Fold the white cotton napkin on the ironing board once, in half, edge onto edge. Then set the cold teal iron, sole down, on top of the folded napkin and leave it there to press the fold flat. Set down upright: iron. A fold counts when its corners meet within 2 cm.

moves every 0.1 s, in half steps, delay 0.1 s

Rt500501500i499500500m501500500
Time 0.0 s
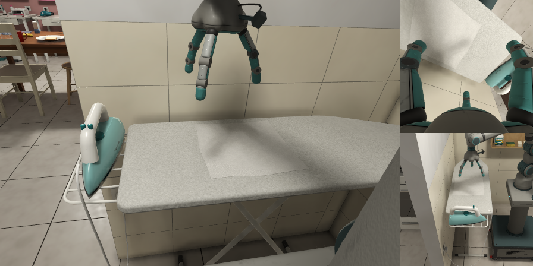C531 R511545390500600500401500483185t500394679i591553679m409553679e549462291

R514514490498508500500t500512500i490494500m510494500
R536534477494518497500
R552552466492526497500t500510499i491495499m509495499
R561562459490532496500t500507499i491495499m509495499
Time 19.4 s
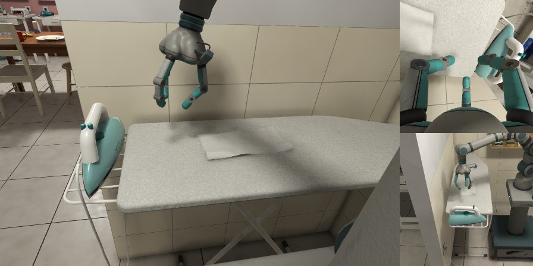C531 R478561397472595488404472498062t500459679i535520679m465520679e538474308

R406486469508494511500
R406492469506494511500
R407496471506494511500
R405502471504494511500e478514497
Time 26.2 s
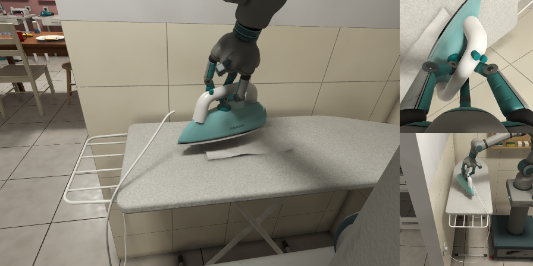C531 R521562407482593532453463580002t500481675i507498675m495497676e554471282

R588494522501534496500
R568508517501528496500
R543526509498518498500
R520538503498510498500
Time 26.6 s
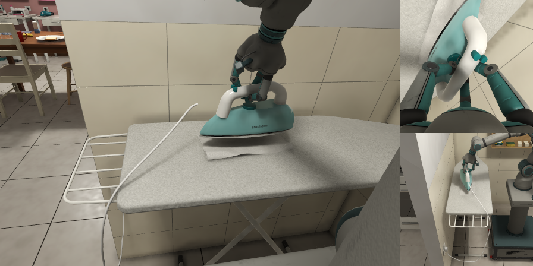C531 R538564412491593536472463589002t500482675i507497675m495497676e554471284

R508536501
R502518498
R500500498
hold
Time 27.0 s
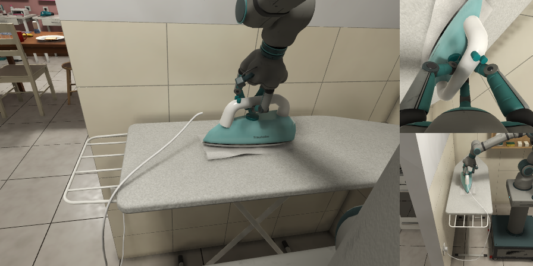C531 R540572412492593536474463589002t500482675i507497675m495497676e553472286

hold
R500492498498500500500
hold
hold
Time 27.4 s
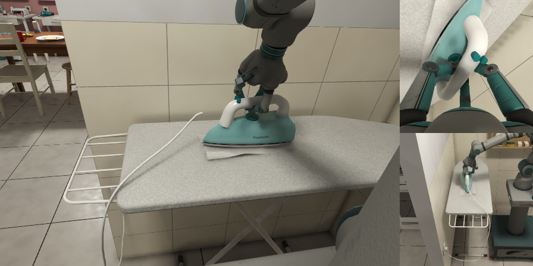C531 R540572412492593536474464590002t500482675i507497675m495497676e553472286

hold
R500494500
R500498500
R500500498
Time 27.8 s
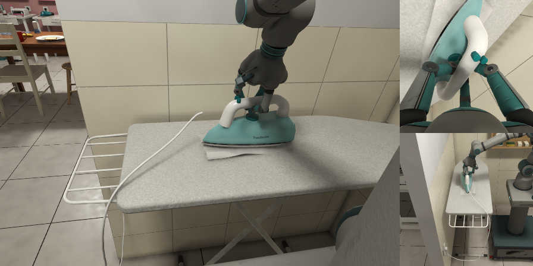C531 R540572412492593536474464590002t500482675i507497675m495497676e553472286

R500502498
R500502500
R500502500
R500502498
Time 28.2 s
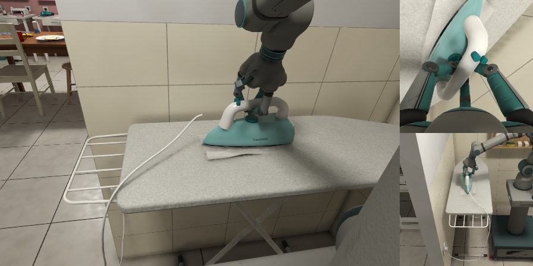C531 R540574412492593536474464590001t500482675i507497675m495497676e553472287

R501504496
R501506496
R500492498
hold
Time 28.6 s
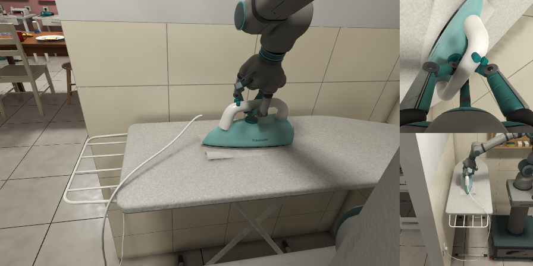C531 R540575412492593536474464590000t500483674i507497675m495497676e553472287

hold
hold
hold
hold
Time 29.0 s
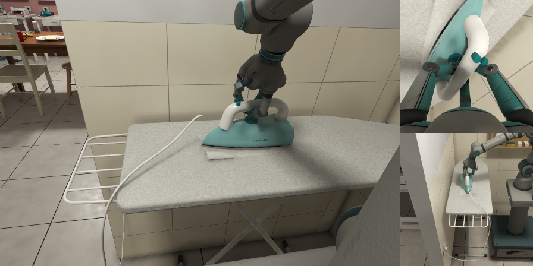C531 R540575412492593535474464590001t500483674i507497675m495497676e553472287

R500490498t500530479i458481456m543481453
R500494500502500500500t500520487i470488472m530487470
R500494500t500495499i502506495m498506495
R500492498t500474504i529521503m469522503
R501490496t500470505i535525505m463526504
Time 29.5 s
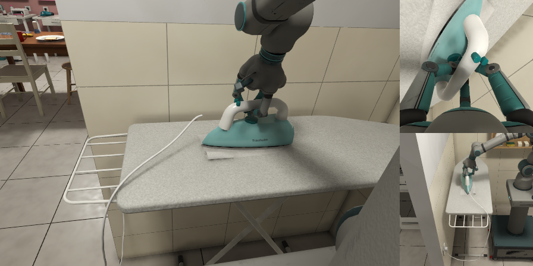C531 R540574413492593537475462589013t500475675i512503673m489503673e553472286

R501496494t500472504i529521506m469522505
R503502496t500490501i513510502m486510502
R503502496t500497501m497503501
R501500496t500503500i500501500
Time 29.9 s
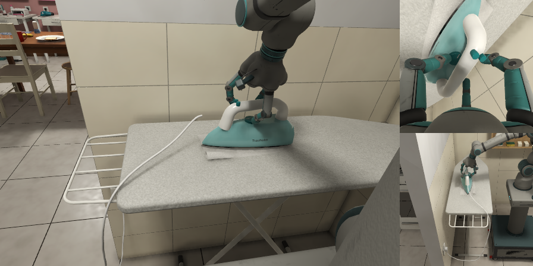C531 R540573412492593536474463589075t500451679i540523679m459524679e554472285

R500498498
R500498498
R500496498t500501500
hold
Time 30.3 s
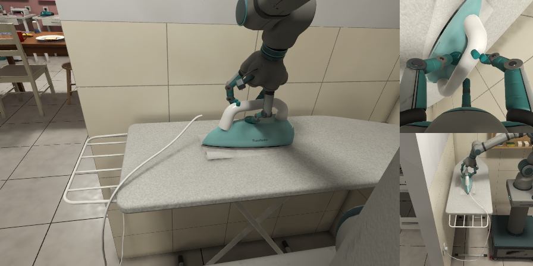C531 R540572412492593536474463589073t500453679i540523679m460523679e554472285

R500496498
R501492496
R501482494
R504456485
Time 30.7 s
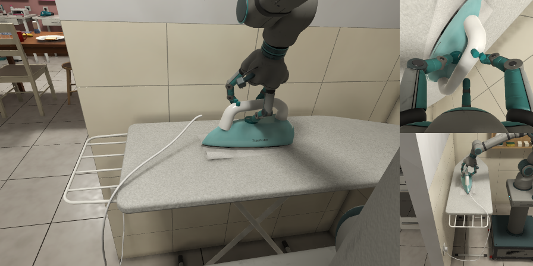C531 R540570411492593536474463589073t500454679i540523679m460523679e554472283

R506430473
R507412467
R508410465
R507418469
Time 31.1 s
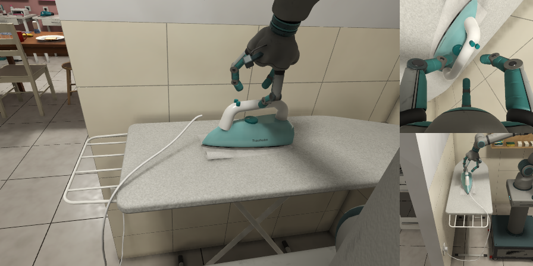C531 R542552404492593537475462589073t500454679i540523679m460523679e557470273

R504436476
R502464486
R501488496
R500500500
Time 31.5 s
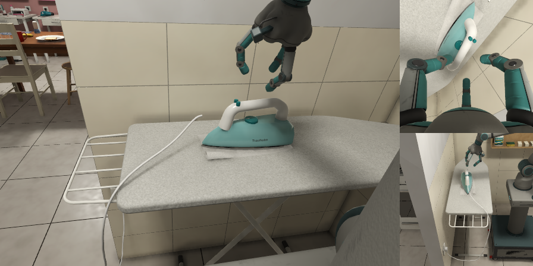C531 R543543401492593536474463589073t500454679i540523679m460523679e558470268

hold
hold
hold
hold
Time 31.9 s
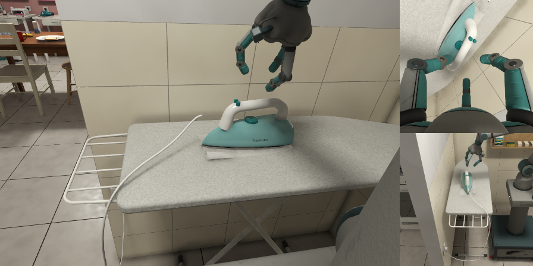C531 R543543401492593536474463589073t500454679i540523679m460523679e558470269

hold
hold
hold
hold
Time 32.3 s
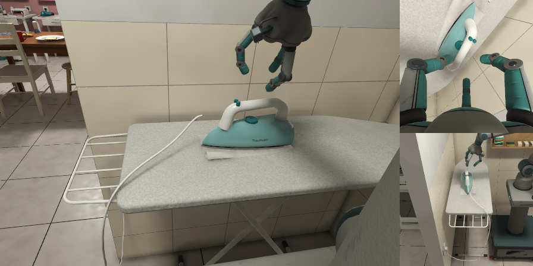C531 R543543401492593536474463589073t500454679i540523679m460523679e558470269

done
